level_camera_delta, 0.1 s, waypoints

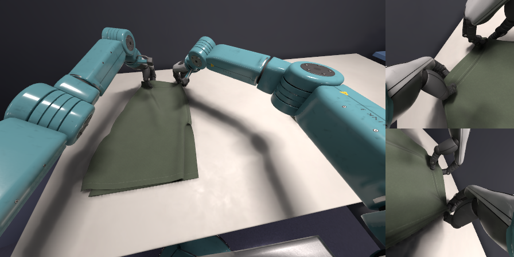R -46 348 537, 4 97 24, -70 -14 70, 9, tips 17 42 118, 21 62 122, 4 69 123. L -194 350 525, -1 99 -11, -13 -11 -99, 9, tips 17 -41 119, 21 -61 122, 4 -68 123. Base. Head -8 52. Camera 1165, 0 79 62, 100 0 0

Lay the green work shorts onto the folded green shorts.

R500500500499500500496t500499502i500497501m500495500 L499501496498500500501t499503502i500500501m500503501 B500500500 E502500
